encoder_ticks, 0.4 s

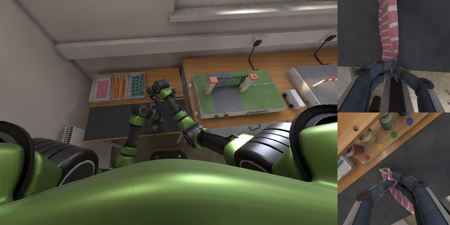R joints -29 18 84 21 -68 146, 546 79 99, 0 0 -100, -48 -88 0, 0, tips 0 -7 146, 12 4 147, -12 5 148. L joints -16 -13 120 38 -92 113, 360 71 98, 0 0 -100, 1 -100 0, 0, tips 0 5 142, 12 -7 145, -12 -7 145. Torso joints 698. Base. Head -3 66. Camera 92 -2 877, 40 -2 -91, -5 -100 0
1718,2249,3006,2292,1274,3708,0,0,-7,146,12,4,147,-12,5,148,1864,1895,3410,2477,1002,3336,0,0,5,142,12,-7,145,-12,-7,145,698,0,0,2048,2013,2799

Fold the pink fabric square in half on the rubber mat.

1757,2228,2996,2336,1270,3622,0,0,8,139,12,-7,142,-12,-8,142,1803,1907,3360,2464,1069,3360,0,0,0,140,12,-2,143,-12,-2,143,698,0,0,2048,2012,2797
